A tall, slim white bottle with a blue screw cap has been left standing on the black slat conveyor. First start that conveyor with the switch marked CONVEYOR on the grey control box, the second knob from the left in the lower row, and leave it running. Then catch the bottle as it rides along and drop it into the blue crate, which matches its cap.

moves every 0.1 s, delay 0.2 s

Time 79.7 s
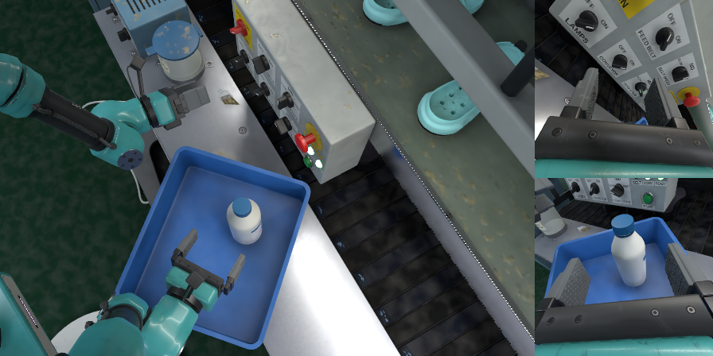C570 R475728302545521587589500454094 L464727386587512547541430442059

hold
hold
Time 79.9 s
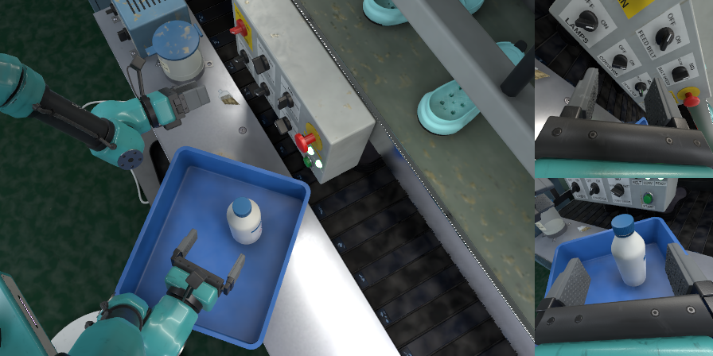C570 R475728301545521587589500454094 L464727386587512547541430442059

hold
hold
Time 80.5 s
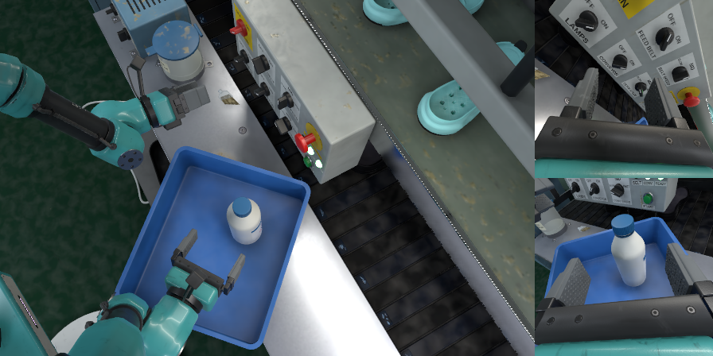C570 R475728301545521587589500454094 L464727386587512547541430442059

hold
hold
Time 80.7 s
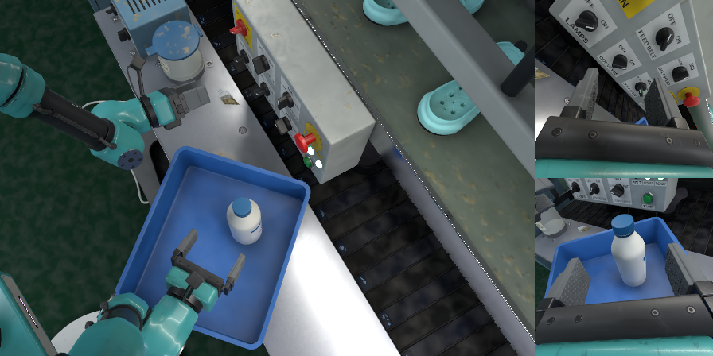C570 R475728301545521587589500454094 L464727386587512547541430442059

hold
hold
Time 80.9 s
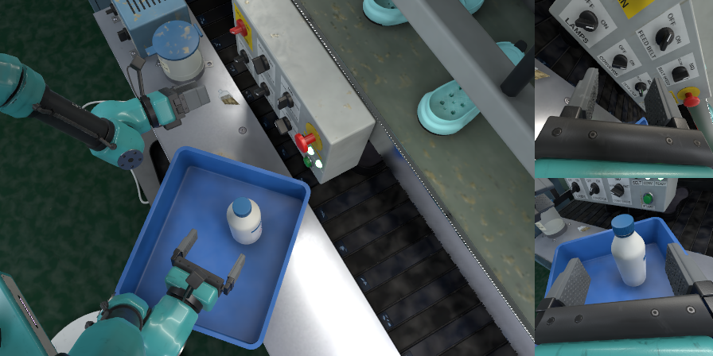C570 R475728301545521587589500454094 L464727386587512547541430442059

hold
hold
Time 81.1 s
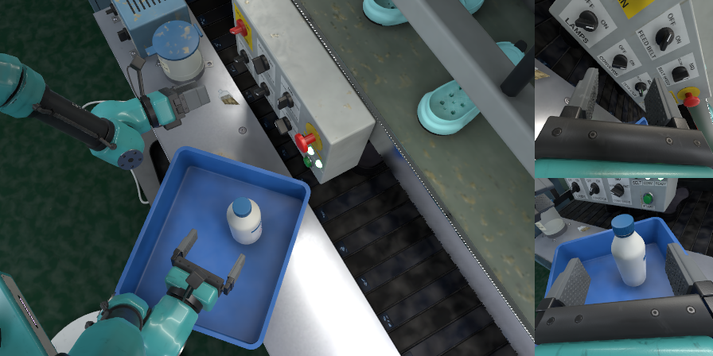C570 R475728301545521587589500454094 L464727386587512547541430442059

hold
hold
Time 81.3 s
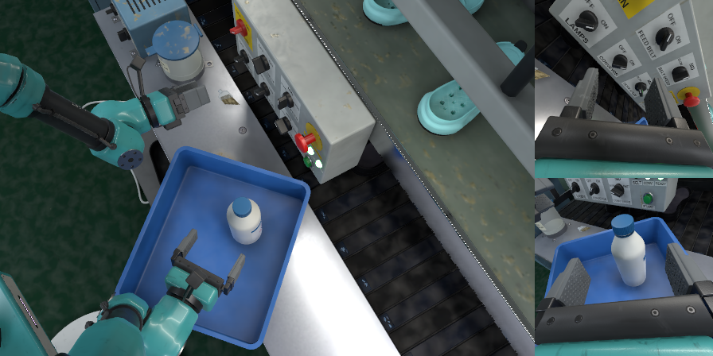C570 R475728301545521587589500454094 L464727386587512547541430442059

hold
hold
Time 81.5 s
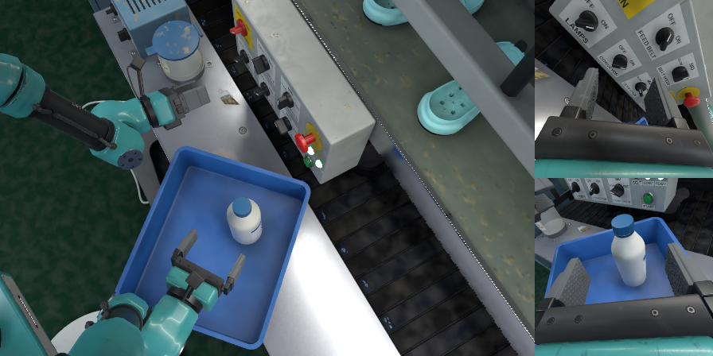C570 R475728301545521587589500454094 L464727386587512547541430442059

hold
hold
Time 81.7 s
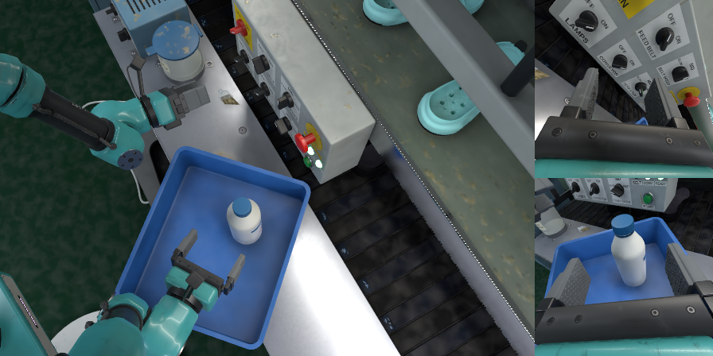C570 R475728301545521587589500454094 L464727386587512547541430442059

hold
hold
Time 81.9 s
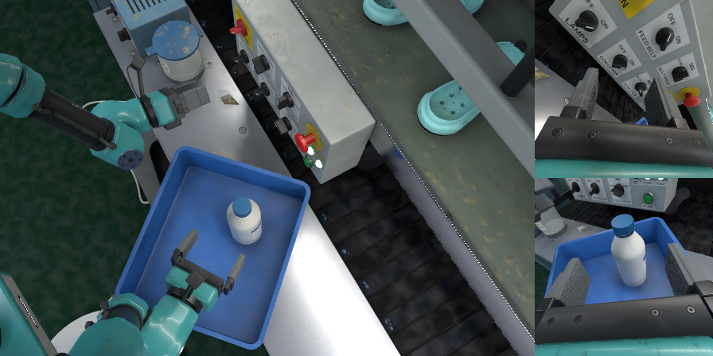C570 R475728301545521587589500454094 L464727386587512547541430442059

hold
hold
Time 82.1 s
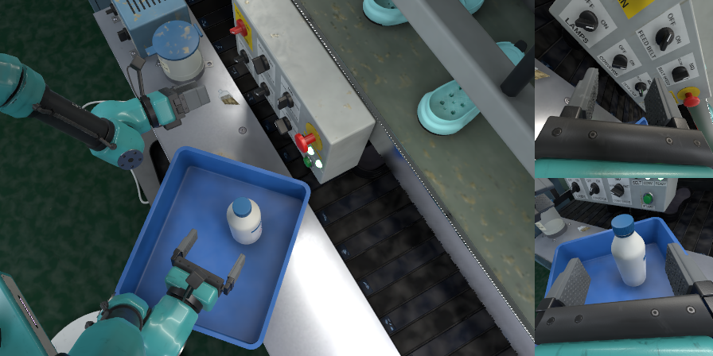C570 R475728301545521587589500454094 L464727386587512547541430442059

done
